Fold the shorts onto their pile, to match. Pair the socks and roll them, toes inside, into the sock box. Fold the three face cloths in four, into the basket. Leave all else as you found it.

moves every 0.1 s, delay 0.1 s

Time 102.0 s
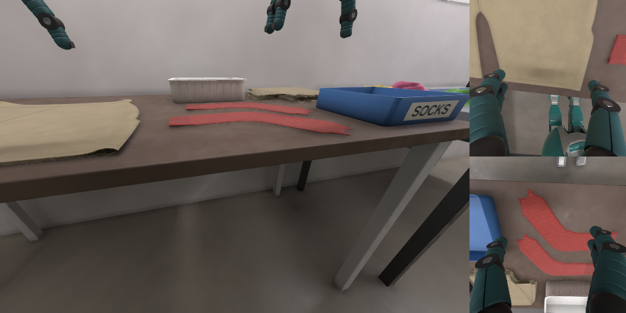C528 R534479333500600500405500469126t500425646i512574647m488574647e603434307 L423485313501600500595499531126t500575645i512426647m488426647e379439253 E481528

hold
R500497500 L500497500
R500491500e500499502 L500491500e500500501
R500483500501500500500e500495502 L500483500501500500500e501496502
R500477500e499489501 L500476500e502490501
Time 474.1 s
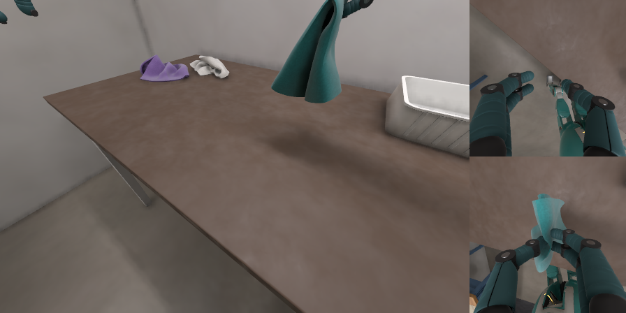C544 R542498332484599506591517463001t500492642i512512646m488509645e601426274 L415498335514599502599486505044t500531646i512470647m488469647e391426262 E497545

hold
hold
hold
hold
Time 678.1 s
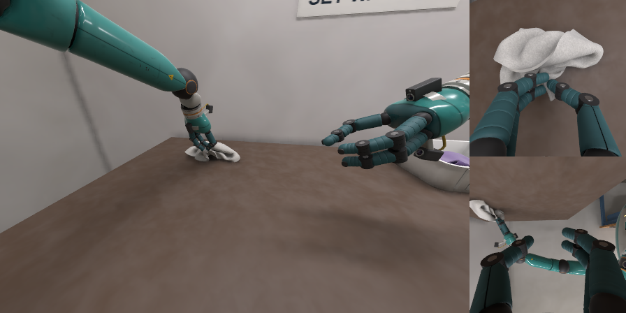C524 R546521311412547508491500400044t500469646i512530647m488530647e622467241 L476546384511589543586513450000t500507643i512494644m488491645e432468299 E510525

L501472492495498494500i500501500
L501469490495498492500t500497499m500503499
L501468488495498492500
L500466486495498492500i500501500m500504499
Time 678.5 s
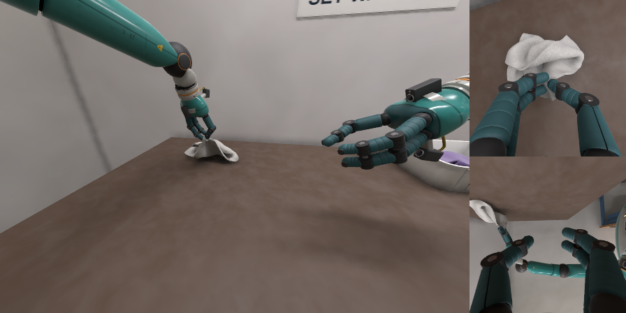C524 R546522311412547507491500400044t500469646i512530647m488530647e622467241 L477533380518590539587503452000t500508644i512494645m488492646e425459297 E510525

L501463485495498492500
L501463483495498492500t500496499i500501500
L502464483494499493500
L502465483494499493500t500495498i500501499m500505498
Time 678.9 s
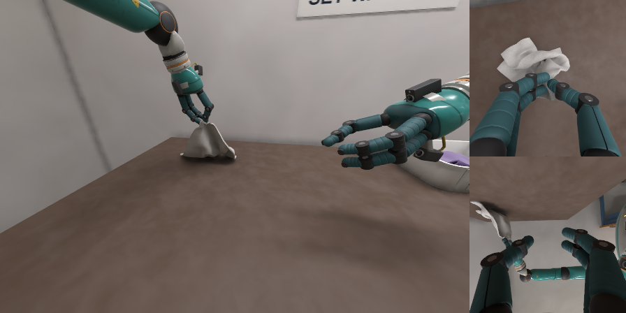C524 R546522311412547507491500400044t500469646i512530647m488530647e622467241 L477517373528590533588489454000t500508644i512495645m488492646e417451294 E510525

L503466482495498492500i500501500
L502469481495498492500t500496498
L502472481495498492500
L502475480494498494500
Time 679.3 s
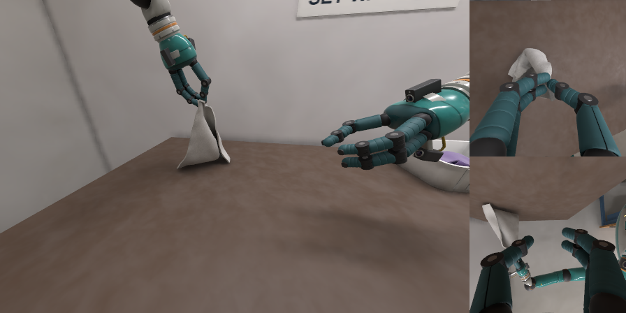C524 R546522311412547507491500400044t500469646i512530647m488530647e622467241 L478503365537589527587476458000t500507644i512496645m488492646e409445290 E510525

L503476479493498495500e492486492
L503476476493498496500
L504475474493498496500
L504476471492498496500
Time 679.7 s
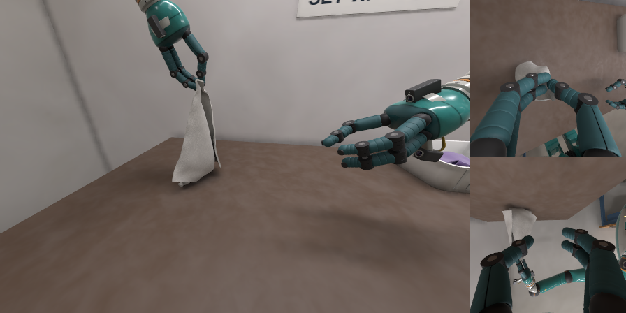C524 R546522311412547507491500400044t500469646i512530647m488530647e622467241 L480492355543588520587466463000t500507644i512496645m488492646e405439286 E510525

L504477470492499496500
L505477469493499496500
L505477469493498496500
L505478469493498496500
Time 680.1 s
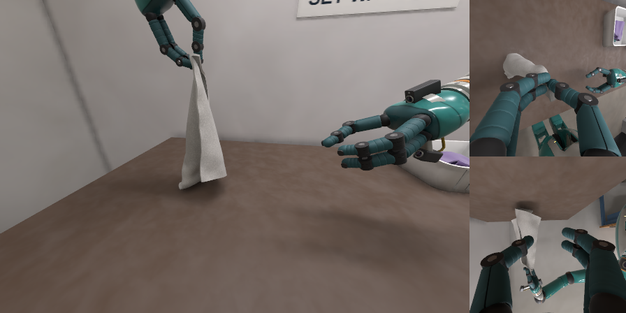C524 R546522311412547507491500400044t500469646i512530647m488530647e622467241 L482482342548587512585457469000t500507644i512496645m488492646e400435282 E510525

L505479469493498496500
L504481471493498496500
L504483473493499496500
L504484475492499496500e493493491
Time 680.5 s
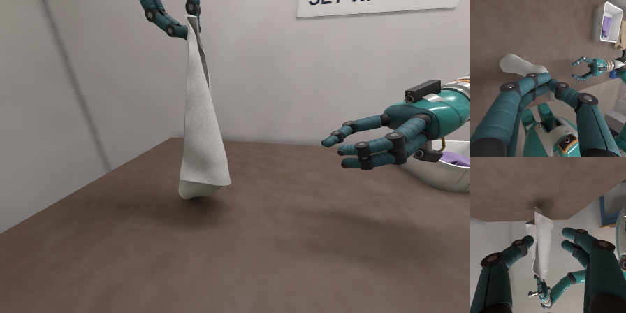C524 R546522311412547507491500400044t500469646i512530647m488530647e622467241 L483473328553585505583450477000t500507644i512496645m488492646e395432277 E510525

L503486477492498496500
L503489480493498496500
L502490485493498496500
L502493490493499496500
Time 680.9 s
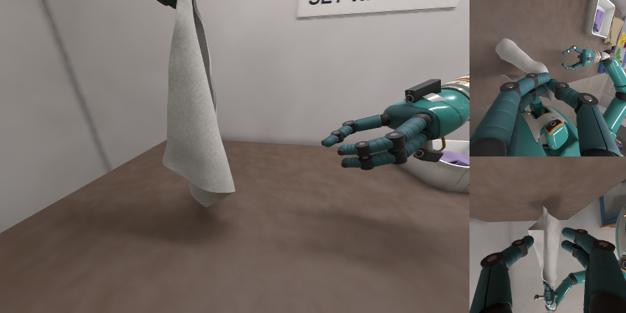C524 R546522311412547507491500400044t500469646i512530647m488530647e622467241 L485467319557582498581443485000t500507644i512496645m488492646e393430274 E510525

L501497494494499496500
L500499497496499497500
hold
hold
